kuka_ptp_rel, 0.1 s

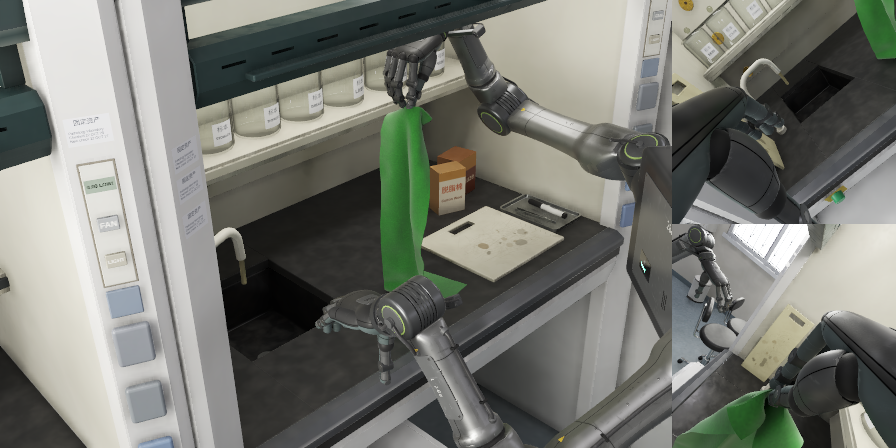R joints 63 67 96 104 -92 -6, 597 -362 523, 20 27 -94, 57 75 34, 0, tips 18 45 150, 24 60 149, 4 59 149, -15 58 145, -33 60 130. L joints 50 32 104 68 -96 -11, 686 203 279, 15 -20 -97, -55 80 -25, 114, tips 18 13 147, 25 -124 148, 5 -125 149, -15 -125 145, -33 -123 122. Torso joints 732. Camera 621 1296 1117, 8 -88 -47, -100 -7 -5

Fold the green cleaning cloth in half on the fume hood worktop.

; hold
